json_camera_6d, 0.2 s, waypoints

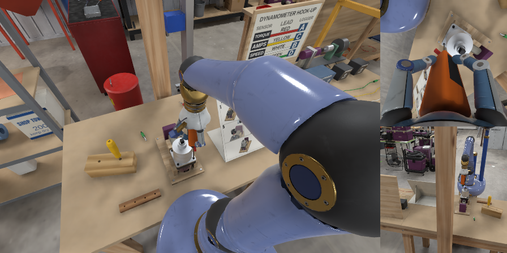R 14 38 599, 1 63 77, -37 -72 59, 40, tips 0 -25 145, 23 14 146, -28 17 146. Base. Camera 732, 0 -64 -77
{"arm": {"position": [0.014, 0.038, 0.599], "rotation": [-0.928, 0.293, -0.229, -0.372, -0.717, 0.589], "gripper": 0.040, "thumb": [0.000, -0.025, 0.145], "index": [0.023, 0.014, 0.146], "middle": [-0.028, 0.017, 0.146]}, "base": [0.000, 0.000, 0.000]}

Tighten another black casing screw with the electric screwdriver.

{"arm": {"position": [0.014, 0.040, 0.602], "rotation": [-0.930, 0.291, -0.226, -0.368, -0.719, 0.590], "gripper": 0.026, "thumb": [-0.002, 0.000, 0.134], "index": [-0.016, 0.002, 0.123], "middle": [0.015, -0.005, 0.114]}, "base": [0.000, 0.000, 0.000]}
